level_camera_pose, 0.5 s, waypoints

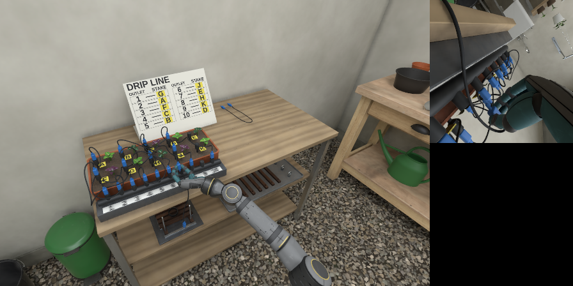R -129 593 588, -51 -15 85, -86 0 -51, 8, tips 11 27 105, 17 47 105, 3 48 105. Base. Camera 1544, 0 63 78, 100 0 0
R468648397449485585414500449008t500500500i500500500m500500500 B500500500

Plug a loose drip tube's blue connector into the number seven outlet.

R468650404449485585414500449000t501517494i500490496m500494497
